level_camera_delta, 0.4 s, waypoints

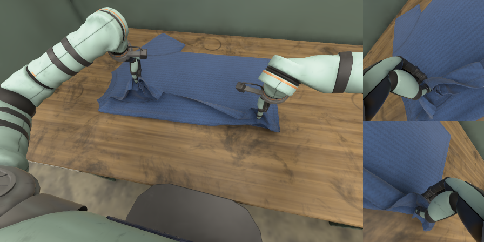R 234 456 263, -6 93 -36, 55 33 77, 2, tips 11 35 102, 17 48 104, 4 50 104. L -173 415 393, -6 94 -34, -4 -34 -94, 0, tips 11 -36 103, 17 -48 105, 3 -47 104. Base. Head 14 52. Camera 513, -4 88 48, 100 4 0

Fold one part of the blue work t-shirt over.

R501509507478510498498t503509497i499494498m500497499 L504522517481497506500t505474486i500519491m501508496 B500500500 E500500
